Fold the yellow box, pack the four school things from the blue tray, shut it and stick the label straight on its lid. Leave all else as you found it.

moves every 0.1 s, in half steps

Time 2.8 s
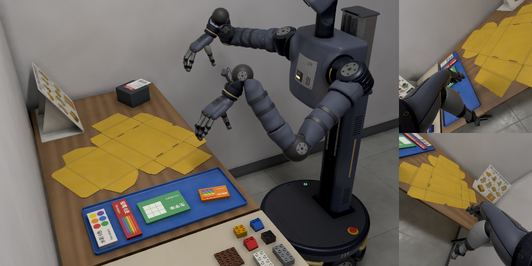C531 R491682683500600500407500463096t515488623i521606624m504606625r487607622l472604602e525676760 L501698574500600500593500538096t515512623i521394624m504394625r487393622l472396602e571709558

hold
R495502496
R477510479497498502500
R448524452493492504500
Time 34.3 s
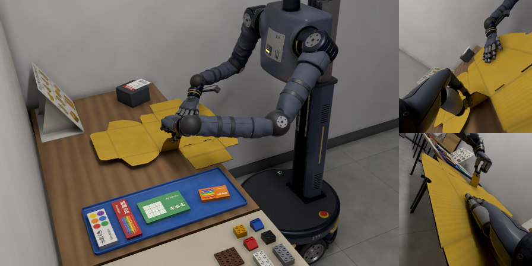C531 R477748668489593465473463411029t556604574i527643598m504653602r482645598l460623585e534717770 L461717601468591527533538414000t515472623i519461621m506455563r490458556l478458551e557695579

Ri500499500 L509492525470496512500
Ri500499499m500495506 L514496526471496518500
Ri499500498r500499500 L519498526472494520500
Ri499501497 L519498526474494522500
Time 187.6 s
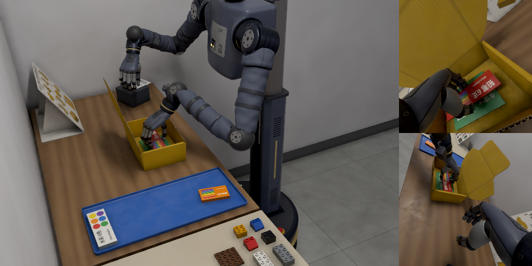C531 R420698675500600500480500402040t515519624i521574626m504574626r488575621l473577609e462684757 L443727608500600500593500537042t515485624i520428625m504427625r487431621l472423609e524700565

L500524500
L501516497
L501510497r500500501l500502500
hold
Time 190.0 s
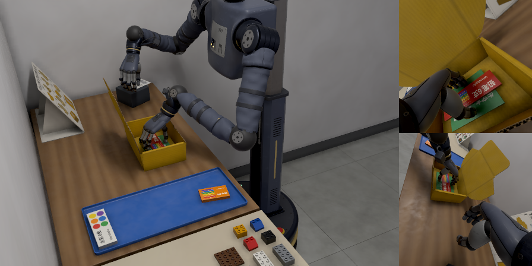C531 R420698675500600500480500402040t515519624i521574626m504574626r488575621l473577609e462684757 L443729608500600499593501538064t515494624i521414626m503415625r487412622l473413609e526700565

Lt500499500i500494499l500499500
L500492500i500498499m501499500l500498500
L501482502i500502500
L500484500i500504500
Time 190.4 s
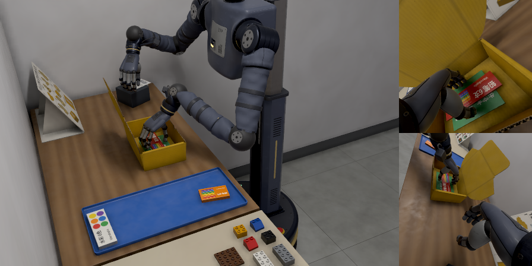C531 R420698675500600500480500402040t515519624i521574626m504574626r488575621l473577609e462684757 L444727608500600499593500538065t515493624i521411625m504414625r487413621l473411609e525700565

Li500503501
L500498500
hold
L500496500i500501500
L500460500
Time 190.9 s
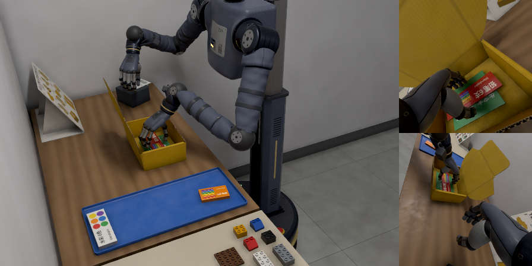C531 R420698675500600500480500402040t515519624i521574626m504574626r488575621l473577609e462684757 L444727608500600499593500538064t515493624i521413626m504414625r487413621l473411609e525700565

L501414497
L510410475
L525432443500500500500e507476455
L539464416e547472432
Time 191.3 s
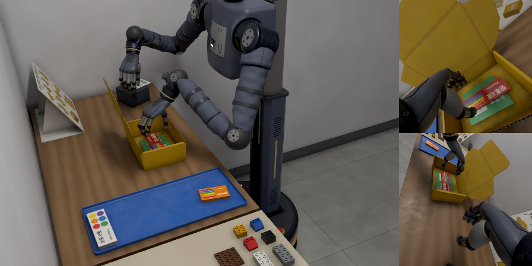C531 R419698675500600500480500402040t515519624i521574626m504574626r488575621l473577609e462684757 L446710603499600500593501538064t515493624i521414626m504414625r487413621l473411609e522697561

L546488397500498500500e579466423
L549500391
L548500393
L545500393
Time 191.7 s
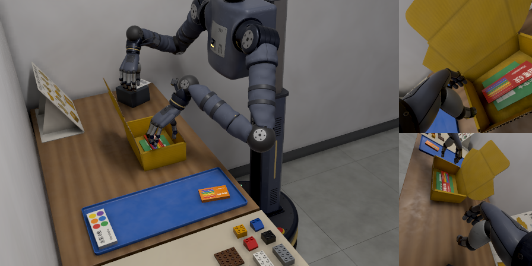C531 R420698675500600500480500402040t515519624i521574626m504574626r488575621l473577609e462684757 L457709580499600500592501538064t515493624i521414626m504414625r487413621l473411609e542688545

L543502389
L528504387500498500500
L503508386
L474512393
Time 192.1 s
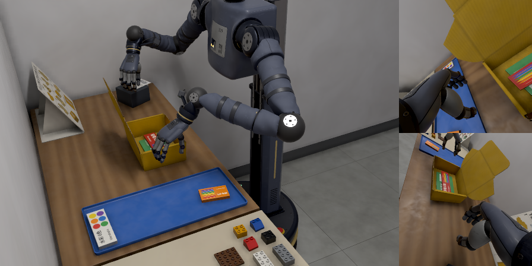C531 R420698675500600500480500402040t515519624i521574626m504574626r488575621l473577609e462684757 L463709556499600500592501539064t515493624i521414626m504414625r487413621l473411609e560672534

L449516402500498500500
L428520410
L417522418
L412518421498498501500
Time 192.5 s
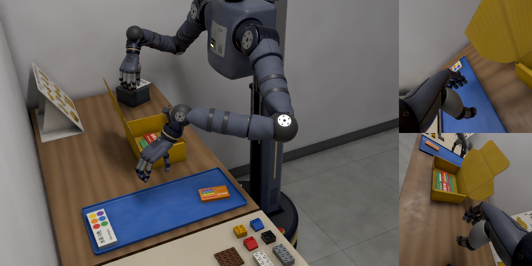C531 R420698675500600500480500402040t515519624i521574626m504574626r488575621l473577609e462684757 L449714535500600500592500540064t515493624i521414626m504414625r487413621l473411609e551673534

L412516418
L415514419
L420516420498498501500
L419518421
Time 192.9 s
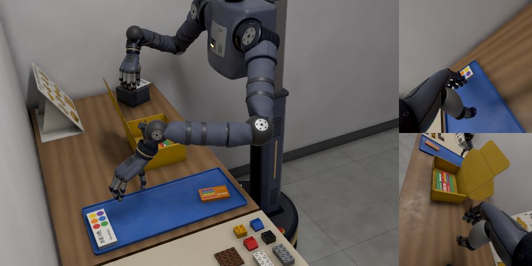C531 R420698675500600500480500402040t515519624i521574626m504574626r488575621l473577609e462684757 L431717517500600500591500541064t515493624i521414626m504414625r487413621l473411609e533676536

L417518422
L423518428
L432518434498498501500
L444516446
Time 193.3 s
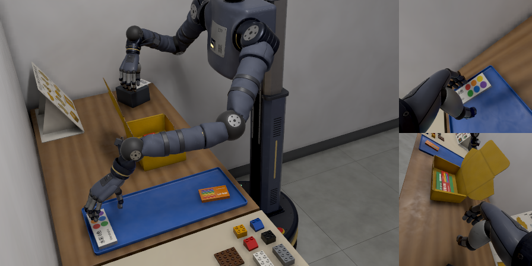C531 R420698675500600500480500402040t515519624i521574626m504574626r488575621l473577609e462684757 L413721499500600501591500542064t515493624i521414626m504414625r487413621l473411609e506669541

L467508471
L488502493
hold
hold
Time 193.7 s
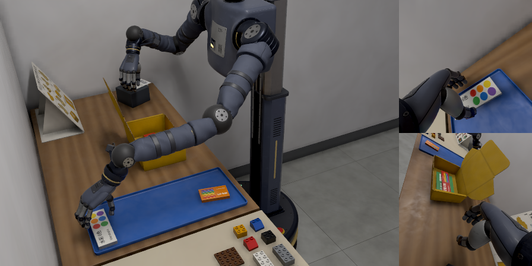C531 R420698675500600500480500402040t515519624i521574626m504574626r488575621l473577609e462684757 L411722496499600500591501542064t515493624i521414626m504414625r487413621l473411609e504668542

hold
hold
L498502501
hold
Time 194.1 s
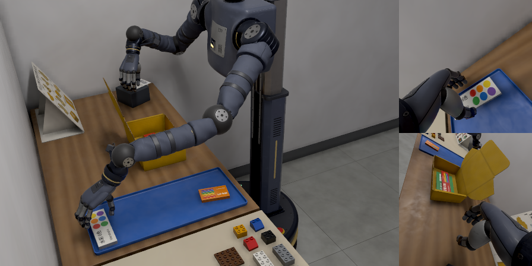C531 R420698675500600500480500402040t515519624i521574626m504574626r488575621l473577609e462684757 L411722496499600500591501542064t515493624i521414626m504414625r487413621l473411609e504668542

hold
L503502501
L509518499499500498500
L515532498
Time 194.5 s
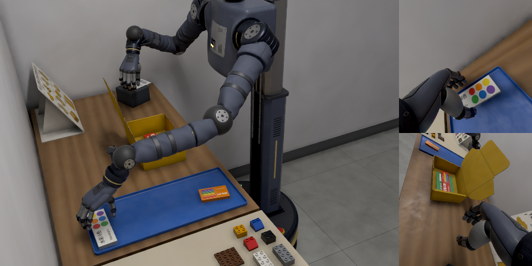C531 R420698675500600500480500402040t515519624i521574626m504574626r488575621l473577609e462684757 L412726496500600499591500542064t515493624i521414626m504414625r487413621l473411609e505670542

L511530498
L506520498
L504512502
L505508504
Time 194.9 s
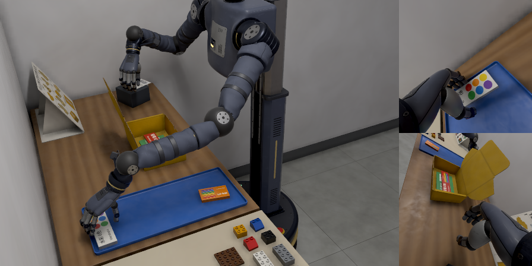C531 R420698675500600500480500402040t515519624i521574626m504574626r488575621l473577609e462684757 L413729496500600499591500542064t515493624i521414625m504414625r487413621l473411609e505671543

L509504504
L515504505
L515504505m499500500
L514504503
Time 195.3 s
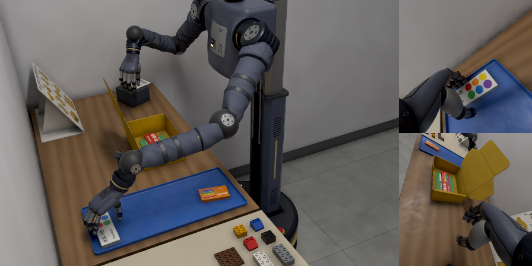C531 R420698675500600500480500402040t515519624i521574626m504574626r488575621l473577609e462684757 L416729497499600499591501542064t515493624i521413625m504413625r487413621l473411609e509673542

L514504503
L512504504
L509504504m500501501
hold
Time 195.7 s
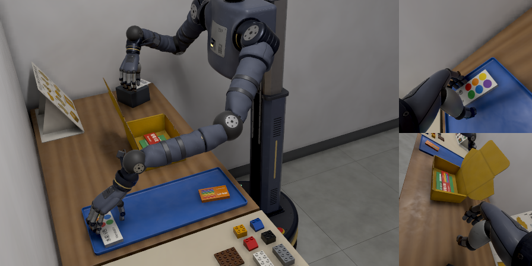C531 R420698675500600500480500402040t515519624i521574626m504574626r488575621l473577609e462684757 L418729498499600499591501542065t515493624i521413625m504413625r487413621l473411609e512674541

hold
Li500502500
L500506500m500502500
L496508498
L492510498501498497500
L496516500501496497500m500501500
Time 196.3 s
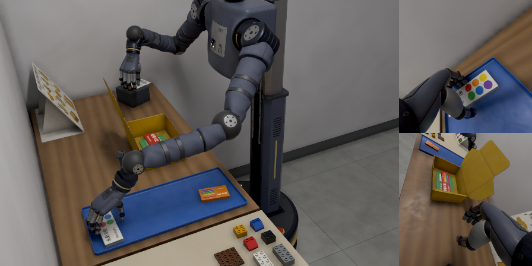C531 R420698675500600500480500402040t515519624i521574626m504574626r488575621l473577609e462684757 L417730498500600499591500543063t515493624i521414625m504414626r487413621l473411609e510674542

L497516502502498499500m500500499
Li500499500m500499500
L501506502
Lm500498500
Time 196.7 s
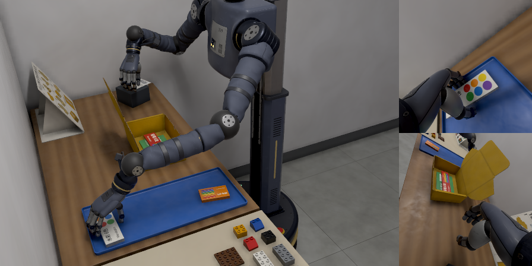C531 R420698675500600500480500402040t515519624i521574626m504574626r488575621l473577609e462684757 L416732498500600500590500543063t515493624i521414625m504415625r487413621l473411609e509674542

L500506500
Lt500496500i500504500m500504500r500504500l500504500
Lt500495500i500505500r500505500
Lr500505500l500504500
Lt500495500i500505500m500505500r500505500l500504500
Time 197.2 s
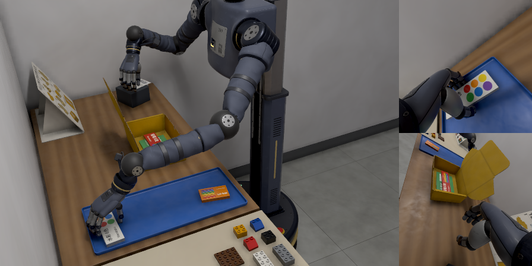C531 R420698675500600500480500402040t515519624i521574626m504574626r488575621l473577609e462684757 L416732498500600500590500543058t515490624i521417625m504418625r487418621l473416609e509674542

Lt500495500i500505500m500505500r500505500l500504500
Li500505500r500505500l500504500
Lt500501500i500505500m500499500r500505500l500504500
Li500505500m500499500r500499500l500504500
Lr500499500l500504500
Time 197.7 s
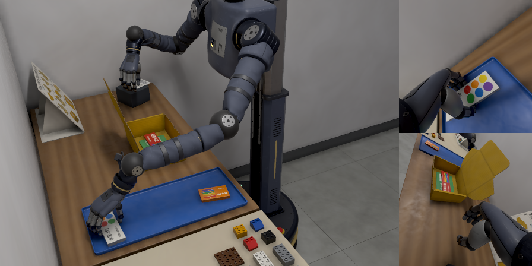C531 R420698675500600500480500402040t515519624i521574626m504574626r488575621l473577609e462684757 L416732498500600500590500543055t515490624i521421625m504420625r487422622l473422609e509674542

Lt500499500i500505500l500504500
Ll500504500
Lt500492500i500504500m500502500r500501500l500499500
Lt501483498i500508499m500504499r500502500
Lt501476497i500512498m501506499r500503500
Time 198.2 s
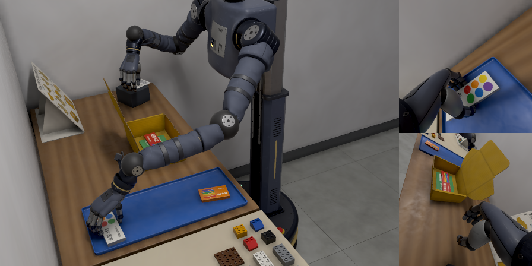C531 R420698675500600500480500402040t515519624i521574626m504574626r488575621l473577609e462684757 L416732498500600500590500543052t515488624i521421626m504421625r487421622l473424609e509674542

hold
Lt501478497i500515498m500507499r501504499l500502500
hold
hold
L502496499
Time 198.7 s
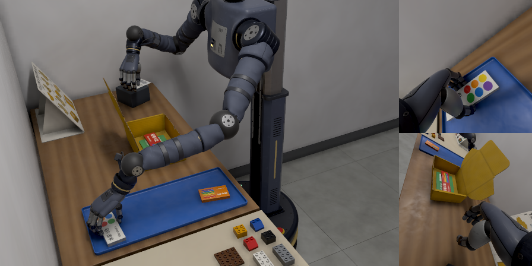C531 R420698675500600500480500402040t515519624i521574626m504574626r488575621l473577609e462684757 L416732498500600500590500543051t515487624i521421625m504421625r488422621l473425609e509674542

L503484501
L507472503
L514464507e530494481
L541464526
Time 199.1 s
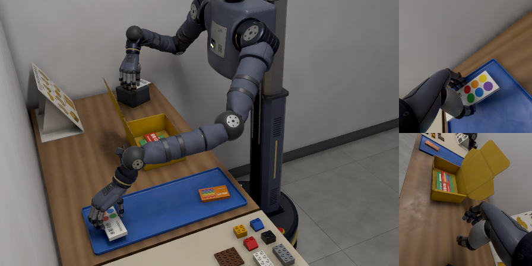C531 R420698675500600500480500402040t515519624i521574626m504574626r488575621l473577609e462684757 L419726499500600500590500543050t515487625i521422625m504422625r488422621l473425609e513673540

L571470547500502500500
L591472561
L597472566
L596472569502502499500
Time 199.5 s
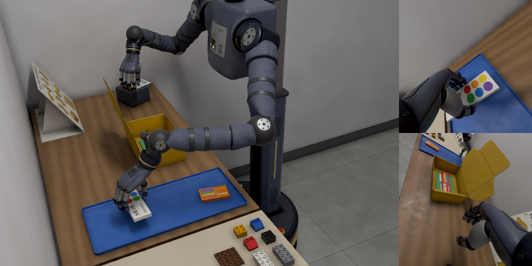C531 R420698675500600500480500402040t515519624i521574626m504574626r488575621l473577609e462684757 L438720513500600499590501543050t515487625i521422625m504422625r488422621l473425609e537675535

L597472566502504499500
L599470565
L600468567502502499500
L596466572502504499500
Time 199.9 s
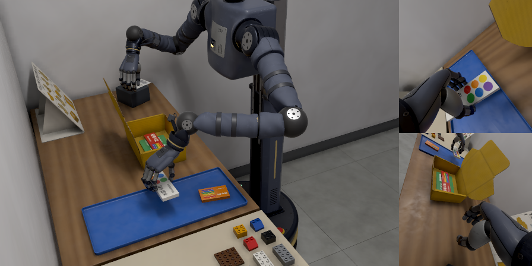C531 R420698675500600500480500402040t515519624i521574626m504574626r488575621l473577609e462684757 L461712530500600499592501540050t515487625i521422625m504422625r488422621l473425609e564663531

L591468579e576412482
L565474594
L531480608502502499500
L497490614
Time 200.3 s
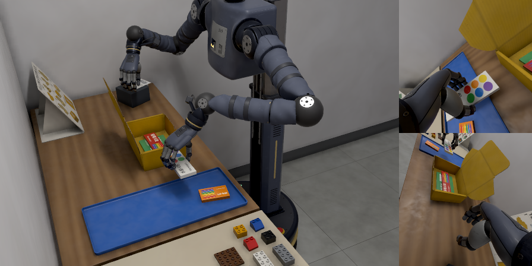C531 R420698675500600500480500402040t515519624i521574626m504574626r488575621l473577609e462684757 L470708549500600499592500539050t515487625i521422625m504422625r488422621l473425609e570657530

L468498613502502499500
L453502613
L450500611
L451500612t500477496m501506499r499502500
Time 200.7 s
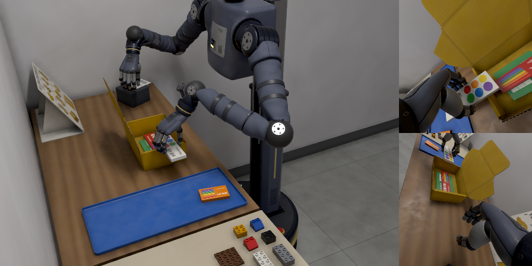C531 R420698675500600500480500402040t515519624i521574626m504574626r488575621l473577609e462684757 L460708573500600500592500539050t515487625i521422625m504422625r488422621l473425609e551681539

L452500614
L452500614500502500500
L451498612e395540577
L455508605e413530572
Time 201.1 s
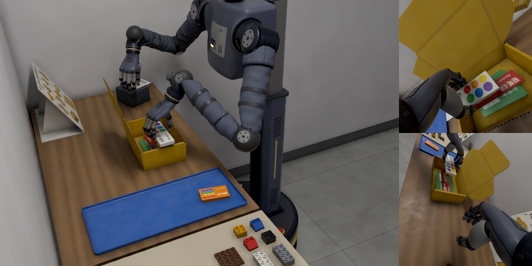C531 R420698675500600500480500402040t515519624i521574626m504574626r488575621l473577609e462684757 L449708598500600499593500538050t515487624i521422625m504422625r487422621l473425609e528695555

L464524592e440524567
L476546563
L491562527
L500562504
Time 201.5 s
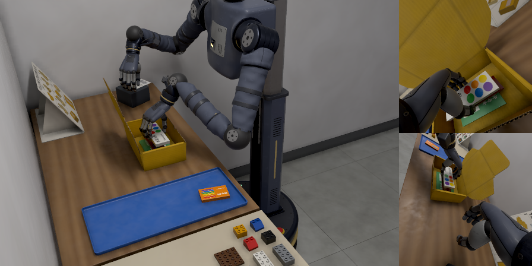C531 R420698675500600500480500402040t515519624i521574626m504574626r488575621l473577609e462683757 L445719609501600499593500538050t515487624i521422625m504422625r487422621l473425609e521699565

L502550496
L501536497
L500524500
L500512500
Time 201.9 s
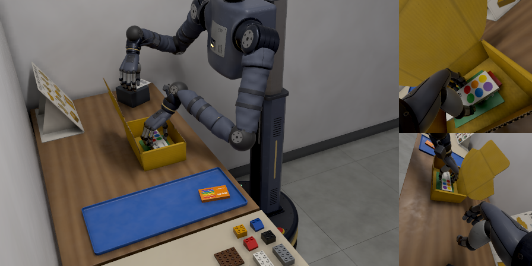C531 R420698675500600500480500402040t515519624i521574626m504574626r488575621l473577609e462683757 L445726608500600500593500538050t515487624i521422625m504422625r487422621l473425609e525700566

hold
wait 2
L500500500
hold
L499504498
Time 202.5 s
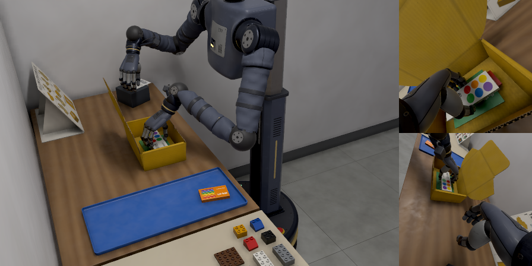C531 R420698675500600500480500402040t515519624i521574626m504574626r488575621l473577609e462683757 L445727608500600500593500538050t515487624i521422625m504422625r487422621l473425609e526701565

L499506498
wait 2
Lt501478496i499513498r501503500
Lt501489499i500506499m500503499r500501500
L500502500t500501500i500499500m500499500r500499500
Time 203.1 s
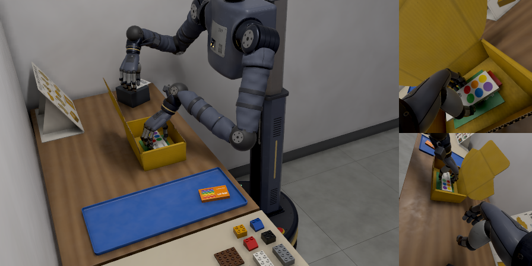C531 R420698675500600500480500402040t515519624i521574626m504574626r488575621l473577609e462684757 L444727608500600500593500538052t515489624i521421625m504422625r487422621l473425609e526701566

L500494500t500501500i500498500m500498500r500498500l500498500
L501484502t500502500i500497500m500497500r500497500l500496500
Lt500503500i500496500m500496500r500496500l500495500
L500494500t500508500i500491500m500492500r500491500l500488500
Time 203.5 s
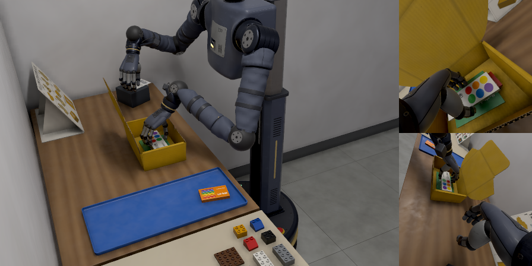C531 R420698675500600500480500402040t515519624i521574626m504574626r488575621l473577609e462684757 L445725608500600500593500538061t515492624i521416625m504417625r487417622l473419610e525700566

L500498500i500491500m500491500r500490500l500486499
Lt500505500
Lt500501500
L500492500t500501500i500498500m500498500r500498500l500498499
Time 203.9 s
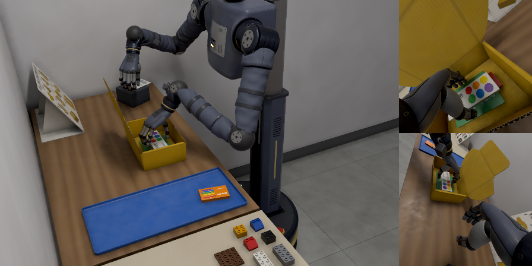C531 R420698675500600500480500402040t515519624i521574626m504574626r488575621l473577609e462683757 L444725608500600500593500538072t515497624i521410625m504410625r487409622l473409608e525700566

L500450500e475490495
L501410494500502500500i500499500e459482491
L515416464500514500500e489474460
L531446430500526500500
